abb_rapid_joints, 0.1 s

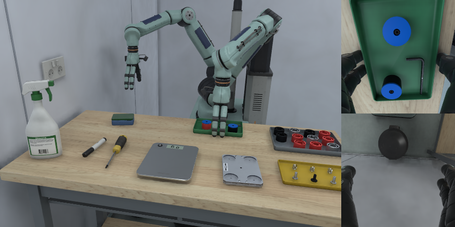R joints -41 37 -4 85 -39 84 -71, 527 70 70, 0 0 -100, 0 100 0, 152, tips 0 -92 177, 15 90 178, -15 90 178. L joints 34 -45 -36 138 -58 76 14, 6 495 21, 0 0 -100, 0 -100 0, 127, tips 0 79 177, 15 -71 178, -15 -70 178. Torso joints 332. Camera -28 1621 496, 20 -91 -36, -98 -21 0
T_ROB_R: MoveAbsJ [-40.6,37.2,-3.8,85.0,-38.6,84.1,-70.7], vmax, fine, tool0;
T_ROB_R: g_MoveTo 152.3;
T_ROB_R: Set_thumb [0.0,-91.8,176.7];
T_ROB_R: Set_index [15.2,90.1,178.2];
T_ROB_R: Set_middle [-15.2,90.1,178.2];
T_ROB_L: MoveAbsJ [34.5,-44.8,-36.4,138.0,-57.9,76.3,13.9], vmax, fine, tool0;
T_ROB_L: g_MoveTo 127.3;
T_ROB_L: Set_thumb [0.0,79.3,176.6];
T_ROB_L: Set_index [15.2,-70.6,177.9];
T_ROB_L: Set_middle [-15.2,-70.5,177.8];
Set_torso [332.3];

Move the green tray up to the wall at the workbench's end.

T_ROB_L: g_MoveTo 109.1;
T_ROB_L: Set_thumb [0.0,52.6,178.1];
T_ROB_L: Set_index [15.2,-51.7,179.0];
T_ROB_L: Set_middle [-15.2,-51.7,178.9];
